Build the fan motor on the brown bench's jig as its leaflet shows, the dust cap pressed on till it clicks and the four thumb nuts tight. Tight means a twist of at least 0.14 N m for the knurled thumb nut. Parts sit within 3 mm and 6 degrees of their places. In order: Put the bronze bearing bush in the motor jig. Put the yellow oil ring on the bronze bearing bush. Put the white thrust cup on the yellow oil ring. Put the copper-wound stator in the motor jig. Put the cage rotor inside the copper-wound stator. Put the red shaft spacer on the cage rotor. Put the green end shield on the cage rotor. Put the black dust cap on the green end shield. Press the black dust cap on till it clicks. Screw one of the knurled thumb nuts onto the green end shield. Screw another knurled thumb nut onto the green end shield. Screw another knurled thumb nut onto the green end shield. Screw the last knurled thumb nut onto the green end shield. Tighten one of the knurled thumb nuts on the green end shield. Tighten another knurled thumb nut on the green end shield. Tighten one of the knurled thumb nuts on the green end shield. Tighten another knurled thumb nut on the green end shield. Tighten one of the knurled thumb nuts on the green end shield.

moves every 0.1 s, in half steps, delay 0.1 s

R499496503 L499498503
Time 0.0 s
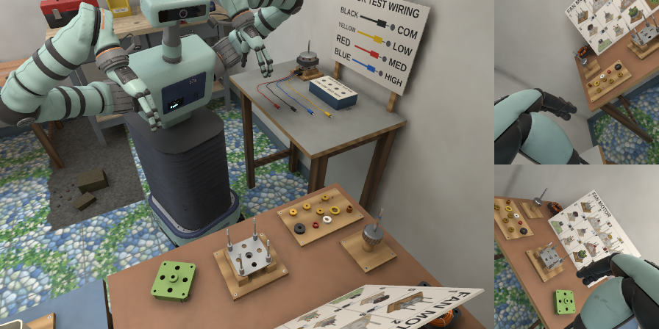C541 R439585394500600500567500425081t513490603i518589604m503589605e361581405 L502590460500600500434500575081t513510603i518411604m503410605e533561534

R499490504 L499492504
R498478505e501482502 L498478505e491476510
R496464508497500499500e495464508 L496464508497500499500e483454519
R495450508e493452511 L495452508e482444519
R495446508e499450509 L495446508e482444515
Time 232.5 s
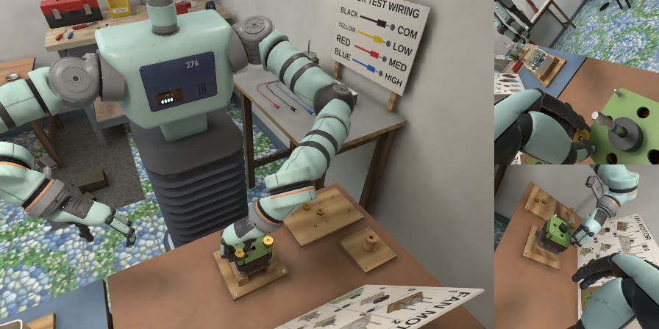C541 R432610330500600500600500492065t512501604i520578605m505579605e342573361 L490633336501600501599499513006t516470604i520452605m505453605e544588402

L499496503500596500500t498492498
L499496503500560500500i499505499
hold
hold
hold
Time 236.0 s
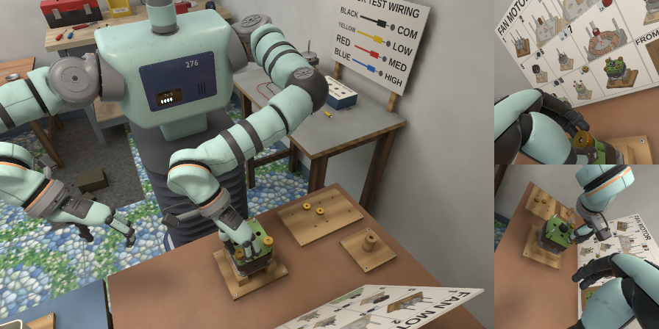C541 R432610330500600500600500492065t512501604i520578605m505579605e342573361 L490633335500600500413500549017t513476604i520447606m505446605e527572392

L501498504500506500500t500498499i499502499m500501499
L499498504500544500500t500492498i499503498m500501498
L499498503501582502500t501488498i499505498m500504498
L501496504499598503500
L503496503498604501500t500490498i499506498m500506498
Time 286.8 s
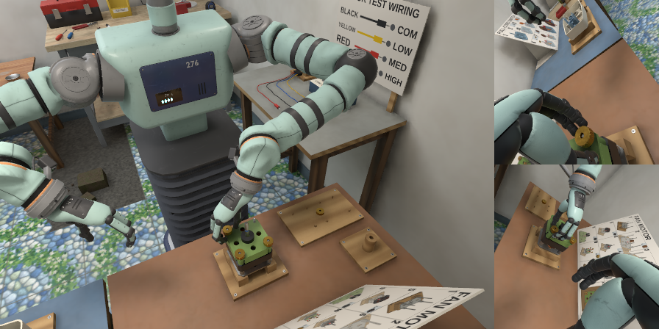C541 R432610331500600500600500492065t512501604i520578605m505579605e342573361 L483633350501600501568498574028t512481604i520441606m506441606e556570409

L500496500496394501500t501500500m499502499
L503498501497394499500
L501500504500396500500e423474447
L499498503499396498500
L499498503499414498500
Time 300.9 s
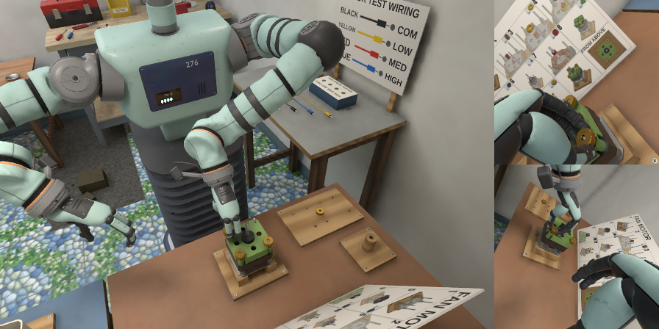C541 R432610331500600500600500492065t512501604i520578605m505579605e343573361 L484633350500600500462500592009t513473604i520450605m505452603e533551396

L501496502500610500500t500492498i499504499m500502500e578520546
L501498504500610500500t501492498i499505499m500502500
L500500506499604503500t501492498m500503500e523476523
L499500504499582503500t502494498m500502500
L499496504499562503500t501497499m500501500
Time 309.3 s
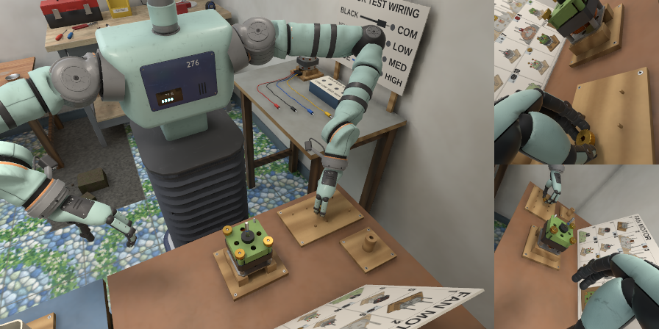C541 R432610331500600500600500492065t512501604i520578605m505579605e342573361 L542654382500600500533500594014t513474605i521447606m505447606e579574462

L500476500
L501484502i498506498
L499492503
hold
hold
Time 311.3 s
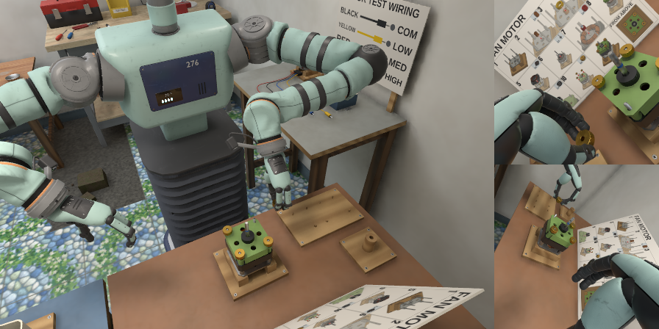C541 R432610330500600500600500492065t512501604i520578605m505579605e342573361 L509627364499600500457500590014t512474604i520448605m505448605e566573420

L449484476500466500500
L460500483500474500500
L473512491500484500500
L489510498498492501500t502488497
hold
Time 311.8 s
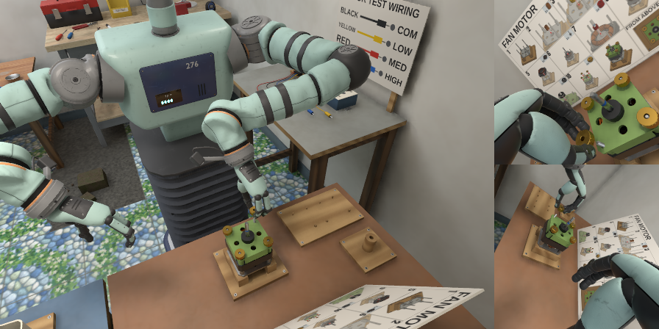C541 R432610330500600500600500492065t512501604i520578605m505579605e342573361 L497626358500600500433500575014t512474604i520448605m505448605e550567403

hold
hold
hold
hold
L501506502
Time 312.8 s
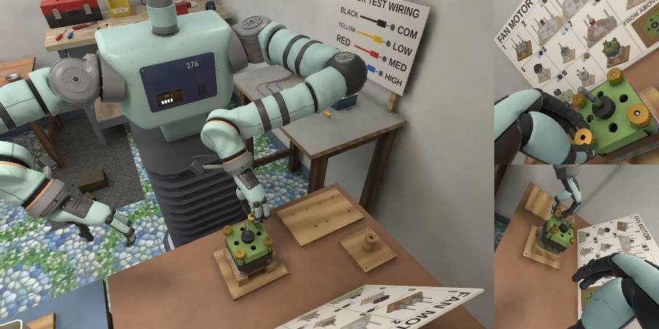C541 R432610331500600500600500492065t512501604i520578605m505579605e342573361 L497631357499600499433500574014t513473605i520447606m505447605e549570403

hold
hold
L500498506495500508500
L504496505490500519500
L505494507487500524500
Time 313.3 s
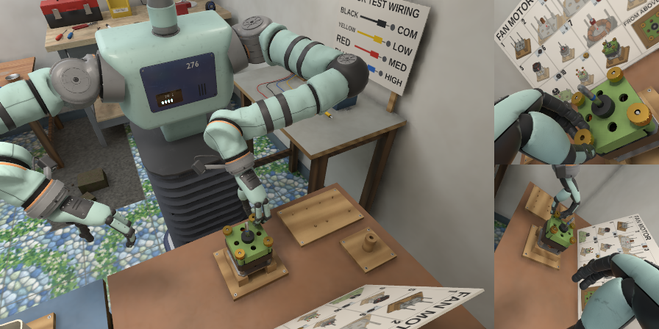C541 R432610330500600500600500492065t512501604i520578605m505579605e342573361 L497631357495600497433499574014t512473605i520447606m505447605e550571404

L505494507487500522500
L502498506492500513500
L501504504
hold
hold
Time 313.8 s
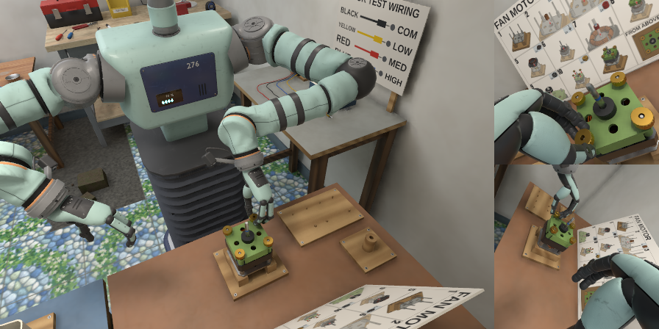C541 R432610330500600500600500492065t512501604i520578605m505579605e342573361 L498632358482598490433496574014t512473605i520447606m505447605e557576410

hold
Lt501492497i499506498m500505498
Lt500497499i500502499m500502499
Lt500501500i500499500m500499500
Lt500501500
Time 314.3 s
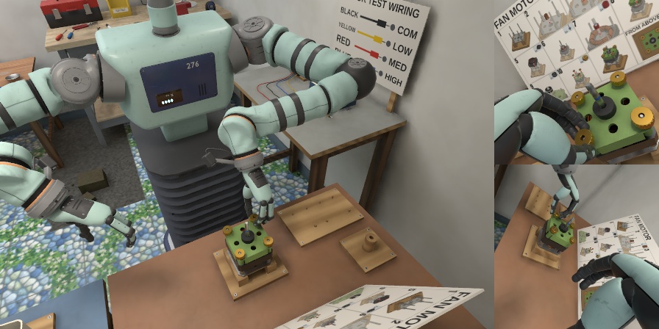C541 R432610330500600500600500492065t512501604i520578605m505579605e342573361 L498632358482598490433496574015t512474604i521447605m505447605e557576410

Lt500502500i500498500m500498500
Lt500502500i500498500m500498500
Lt500506500i500494500m500494500
Li499495500m500494500
Li499497500m500497500
hold
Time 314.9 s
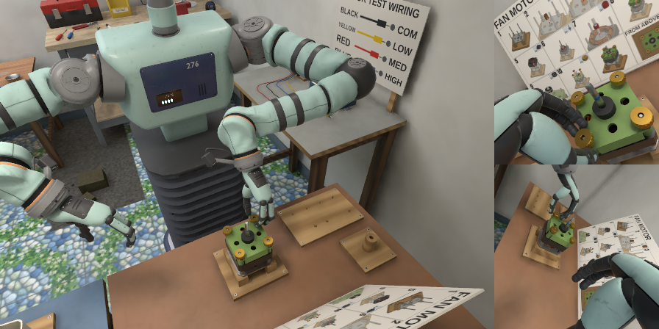C541 R432610330500600500600500492065t512501604i520578605m505579605e342573361 L498632358482598490433496574026t512479605i520441606m505441605e557576410

Li500501500m500501500
L501498502501494497500m500501500
L500498500504488494500
L498498501507482491500
L498498501510476488500
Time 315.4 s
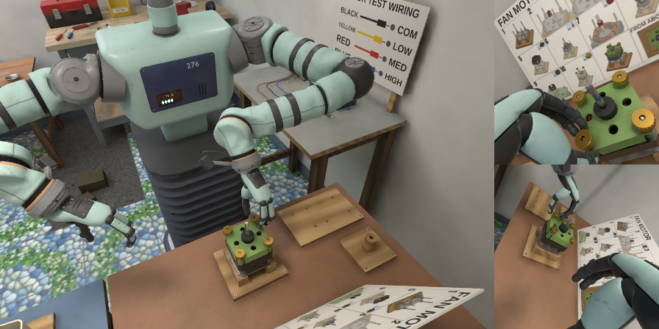C541 R432610331500600500600500492065t512501604i520578605m505579605e342573361 L498632358486599491428496569028t512481605i520441606m505441605e555575408

L498498501510478488500e458460466
L489502504511484490500e433396461
L497500503509484490500e395332463
L510492498505482492500e410372481
L508490499504486494500
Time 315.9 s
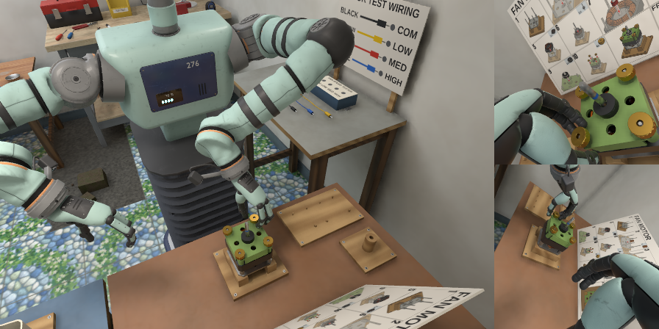C541 R432610330500600500600500492065t512501604i520578605m505579605e342573361 L497633358497600498416499555028t512481605i520441606m505441605e537551398

L504494501503494497500
hold
hold
hold
hold
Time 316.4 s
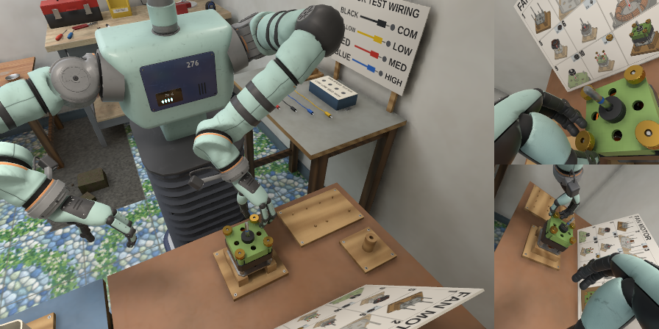C541 R432610330500600500600500492065t512501604i520578605m505579605e342573361 L498632357499600500414500551028t512481605i520441606m505441605e531545397

hold
hold
L501498504
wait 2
Lt501499500i500502500m500501500
Lt501494500i500506500m500505500
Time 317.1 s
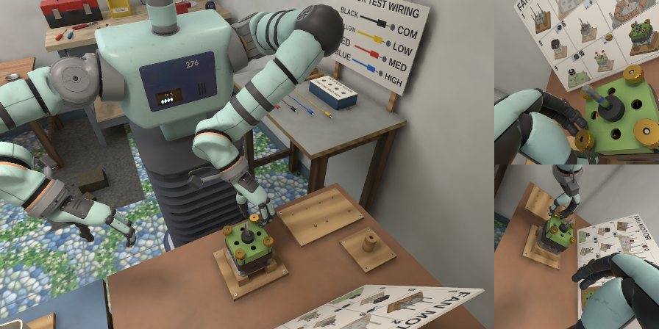C541 R432610330500600500600500492065t512501604i520578605m505579605e342573361 L498632357499600500414500551028t512481605i520441606m505441605e531545397

Li500507500
Lt500495500i500507500m500505500
Lt500496500m500505500
Lt500498499i500502499m500501499
Lt500494498i499504498m500502498
Lt500492497
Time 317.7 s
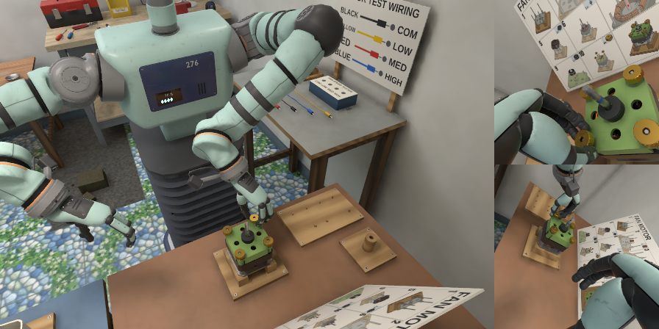C541 R432610330500600500600500492065t512501604i520578605m505579605e342573361 L498632357499600500414500551017t513476605i520447606m505447605e531545397

Lt500494499m500502500
L501496504500528500500t500493499i499505499m500502500
L501498504500572500500
L501498504498598501500
L503498503498606501500t501492498m500503499e596534555
L501498504498606501500t501491497i499506498
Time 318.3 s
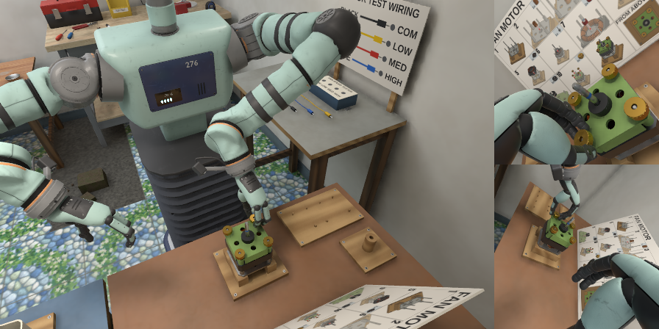C541 R432610330500600500600500492065t512501604i520578605m505579605e342573361 L498632357500600500445500584015t513475605i520448606m505447605e543549402

L501498504498608501500t501490497i499507498m500504499
L501498504501606502500t500490497
L501498504501604502500e520470531
L499498504499590503500m500504498
L498498505499564503500e444418480
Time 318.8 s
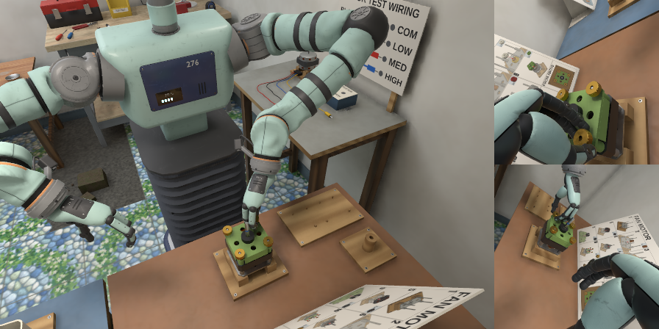C541 R432610330500600500600500492065t512501604i520578605m505579605e342573361 L498632358500600501533499595014t513474604i520447606m505447605e559550416

L493500505501546502500
L500496500498538501500e346394445
L505490496496536499500e392446465
L504494499499544498500t499491497e442486476
L504496499502566499500e473512478
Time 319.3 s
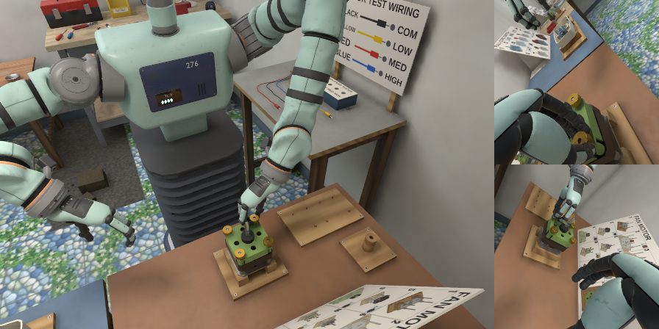C541 R432610331500600500600500492065t512501604i520578605m505579605e342573361 L497632358499600499579501561011t514473604i520451605m505448604e534528407

L504496499502586499500i499504499e491532476
L503498501501598497500t497490497m500502500e504546475
L500496500499604498500t496491497e511562473
L500496500499606498500e511572471
Re503504497 L500498500499602498500e500574470
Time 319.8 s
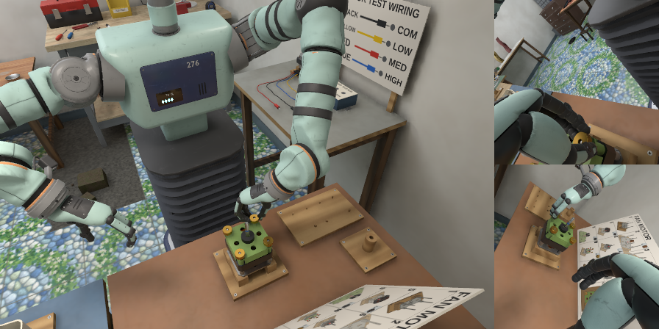C541 R432610330500600500600500492065t512501604i520578605m505579605e342573361 L497632358499600500599501483011t515473604i519451605m505449605e533537401

L499498498499566498500
Le497522491
hold
L497496499500500500500t495491497i500505498
L497496499
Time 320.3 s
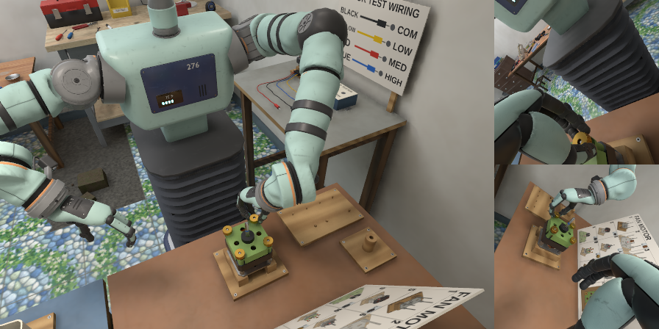C541 R432610331500600500600500492065t512501604i520578605m505579605e342573361 L498632359500600500579500438011t514473604i519451605m505448605e533546397

hold
Lt497493498i499503499
Lt499497500i499501500m500501500
L497498499498496501500t501500500i500499500m500499500
L497498499498490501500t501501500i500498500
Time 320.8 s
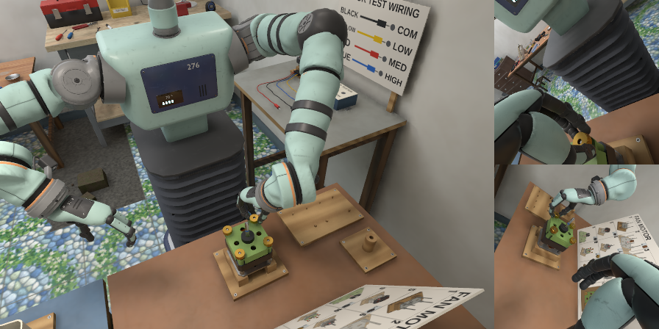C541 R432610331500600500600500492065t512501604i520578605m505579605e342573361 L498632358500600501579500438012t513474604i520451605m505448605e533546397

L497498499500478500500t500502500i500498500m500498500
L498498501500446500500i500497500m500497500
L501498502497414499500t499505500i500494500m500495500
L501496504498400501500t499506500i500492500
L501494504499396503500i500494500m500497500
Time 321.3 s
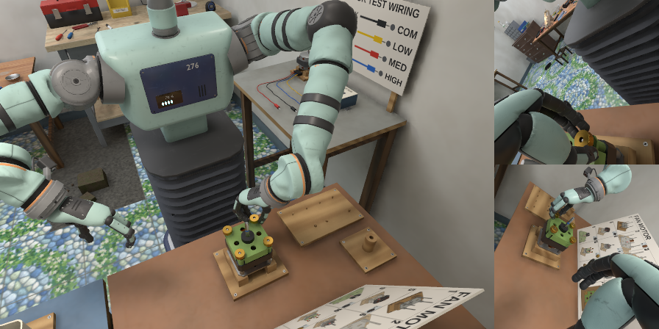C541 R432610330500600500600500492065t512501604i520578605m505579605e342573361 L497633358501600500597499474019t513477605i520447605m505444605e539543402

L501496502498394501500t500502500
L501496502500394500500
L501496502501394502500t500499500
L501496502498396501500
L501498502497396499500
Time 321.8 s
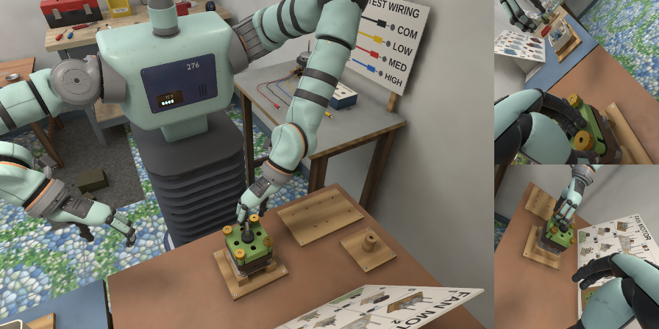C541 R432610331500600500600500492065t512501604i520578605m505579605e342573361 L497632358499600501574500568028t513481605i520441605m505441605e544533410

L501498502499396498500
L508496497500394500500m499499500
L506498498500394500500m499498500e451506465
L502498499499394498500e452516462
L497498503499396498500
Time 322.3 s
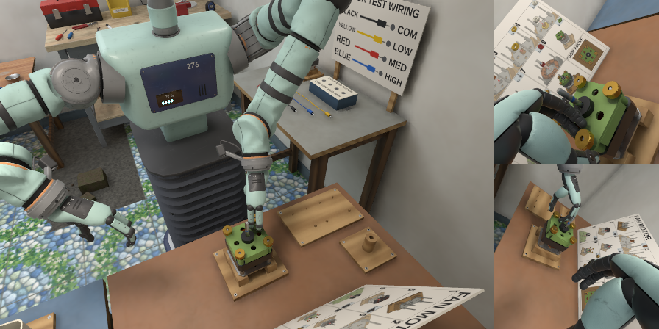C541 R432610330500600500600500492065t512501604i520578605m505579605e343573361 L498632357499600500483500598027t513480605i520441605m506441605e534530406

L496500508499396498500
L497496503499400498500
L499496503499436498500
L499496503500476500500
hold
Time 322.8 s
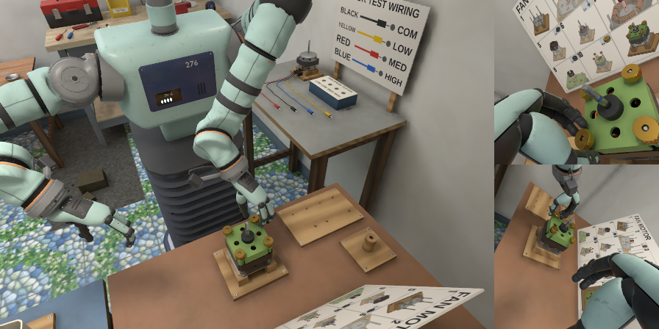C541 R432610330500600500600500492065t512501604i520578605m505579605e342573361 L498632358499600499415500553028t513480605i520441605m505440605e515531398

hold
L501498502
hold
hold
L502498499
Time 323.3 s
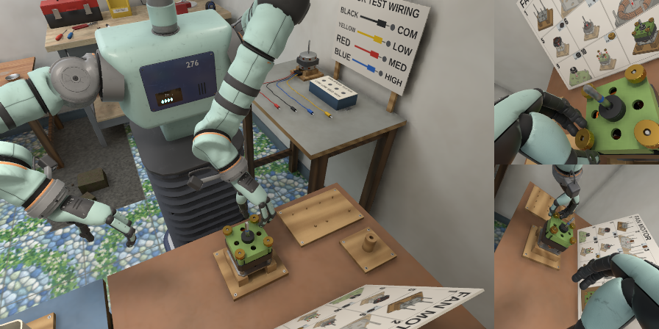C541 R432610331500600500600500492065t512501604i520578605m505579605e342573361 L498632358499600500412500548028t513480605i520441605m505440605e515531398

hold
hold
hold
hold
Lt500494500i500505500m500505500
hold
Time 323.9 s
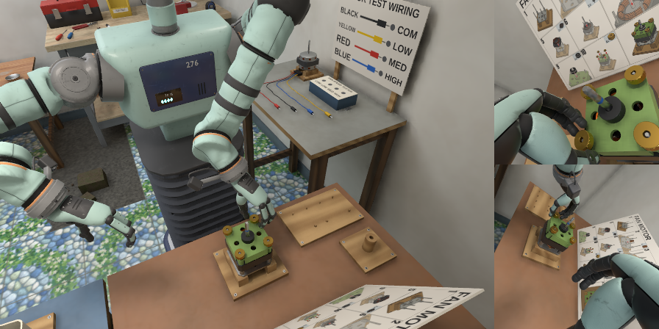C541 R432610330500600500600500492065t512501604i520578605m505579605e342573361 L498632357499600500413500548027t513480605i520441605m505440605e515531398

Li500505500m500505500
Li500505500m500505500
Lt500497499i499501500m500501499
Lt500493498i499502499m500502499
Lt501489497i499503499m500503498
hold
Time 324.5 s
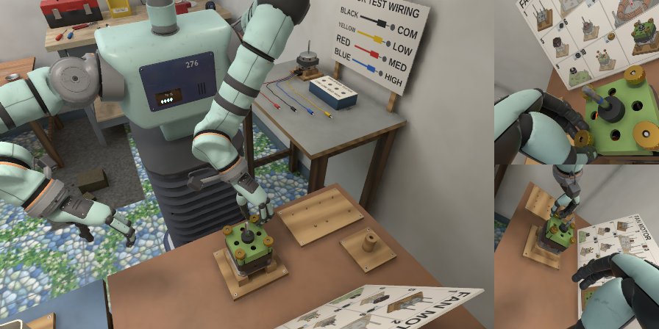C541 R432610330500600500600500492065t512501604i520578605m505579605e342573361 L498632357499600500413500548016t513475604i520447605m505447605e515531398

L501496504500522500500t501489497i500504499m500504499
L503496503499564498500
L503498501500596500500i499505499
L501498502500606500500t500489497i499504499
L501498502498608501500
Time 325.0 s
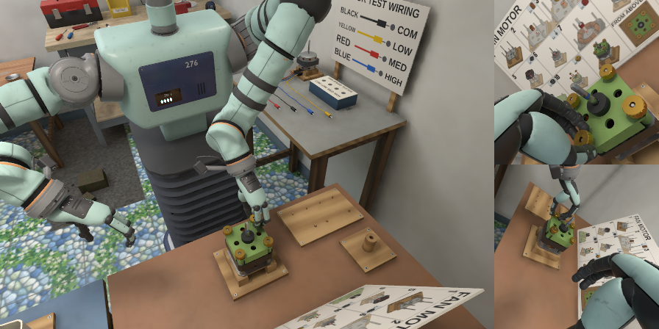C541 R432610331500600500600500492065t512501604i520578605m505579605e342573361 L498632357500600500449500586014t514474604i520448605m505448605e525531401

L501498502499608503500e592518543
L501496502501608502500
L501496502500608500500
L501496502498610501500
L500496500499610503500
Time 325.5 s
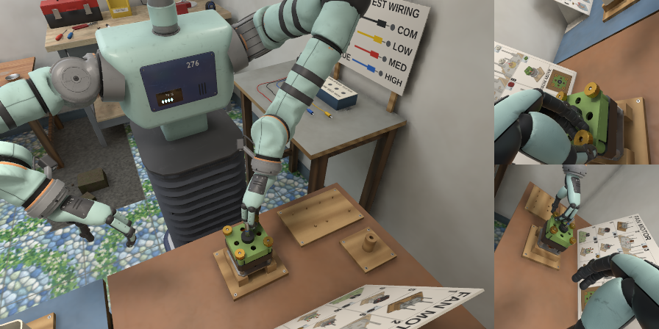C541 R432610331500600500600500492065t512501604i520578605m505579605e342573361 L497632357501600500547500588010t514472604i520449605m505449604e545534410

L500496500501608502500t499492498i500504499m500503499e468498477
L500496500500608500500
L500498500502608499500t498491497
L498496501502608499500e483550464
L499496503500608500500t497491497
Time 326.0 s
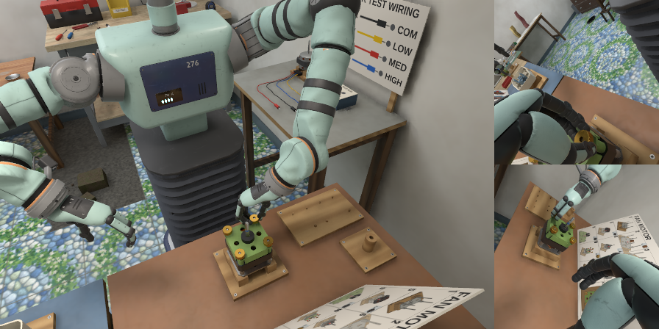C541 R432610330500600500600500492065t512501604i520578605m505579605e342573361 L497632358500600500600500504010t515472604i520450605m505450604e539535405

L501498502500606500500i499502499
L498498501502586499500
L498496501502544499500
L499496503500512500500
hold
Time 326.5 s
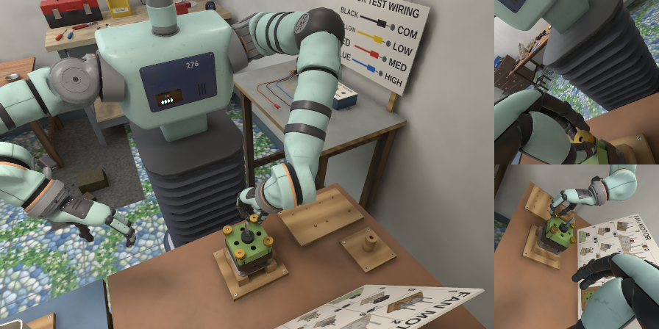C541 R432610330500600500600500492065t512501604i520578605m505579605e342573361 L498632358500600501579500438010t514471604i520449605m505449605e532546397

hold
Lt499495499i500502500m500503499
L498498501500498500500t500499500i500501500m500501500
L498498501500490500500t500501500i500499500m500499500
L499498503500476500500t499501500i500498500m500498500
